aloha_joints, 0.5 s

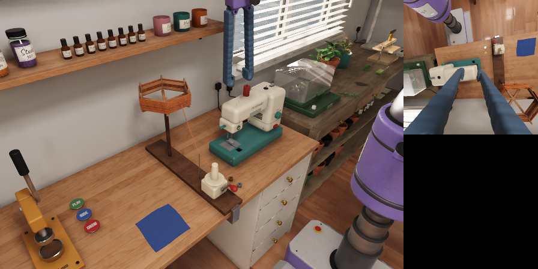R joints -34 23 102 -10 58 54, 579 306 1179, 4 -14 -99, 25 96 -13, 57. Torso joints 273. Camera -84 1088 1616, 61 -55 -57, -67 -74 0
[-0.602, 0.405, 1.780, -0.168, 1.008, 0.945, 0.30, 0.273]

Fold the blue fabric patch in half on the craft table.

[-0.818, 0.436, 1.748, -0.248, 1.014, 0.858, 0.34, 0.273]
